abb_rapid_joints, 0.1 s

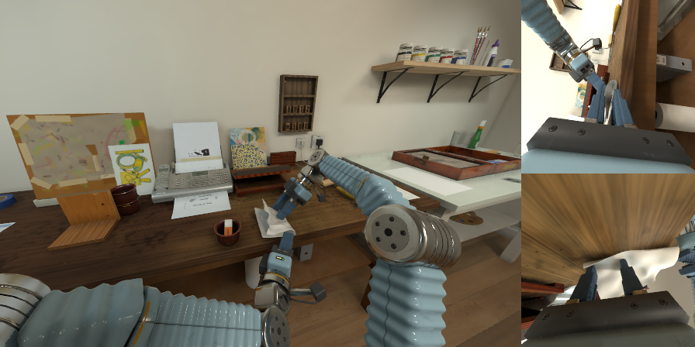R joints 10 19 4 71 19 89 -93, 533 -237 23, 5 64 -76, -100 7 0, 42. L joints -44 26 23 130 36 -61 49, 398 -209 21, 81 -58 -1, 0 2 -100, 16. Torso joints 250. Camera 61 -28 389, 88 -26 -40, -29 -96 0
T_ROB_R: MoveAbsJ [10.4,19.4,4.1,70.7,18.9,89.4,-93.4], vmax, fine, tool0;
T_ROB_R: g_MoveTo 42.1;
T_ROB_L: MoveAbsJ [-43.5,25.7,22.6,129.6,36.4,-61.0,48.6], vmax, fine, tool0;
T_ROB_L: g_MoveTo 16.4;
Set_torso [250.0];

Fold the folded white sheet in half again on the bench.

T_ROB_R: MoveAbsJ [10.4,19.4,4.1,70.6,18.8,89.5,-93.5], vmax, fine, tool0;
T_ROB_R: g_MoveTo 42.2;
T_ROB_L: MoveAbsJ [-45.0,23.2,23.9,132.8,39.3,-62.5,48.6], vmax, fine, tool0;
